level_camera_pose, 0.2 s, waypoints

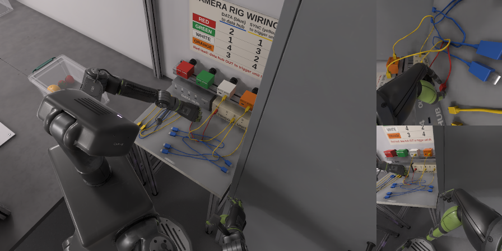R 100 950 313, -44 78 44, 71 0 70, 96, tips 15 -12 123, 21 106 124, 4 106 125, -13 107 122, -28 104 102. L 25 1068 821, 36 79 50, -81 0 59, 9, tips 15 -29 124, 15 -64 125, 7 -43 74, -10 -40 66, -21 -39 59. Base. Camera 1085, -1 81 58, 100 1 0
R525737328456578544571500570096t500500500i500500500m500500500r500500500l500500500 L506767455536579550419500559009t500500500i500500500m500500500r500500500l500500500 B500500500

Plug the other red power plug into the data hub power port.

L506768455536579550419500559010m500500499r500500499
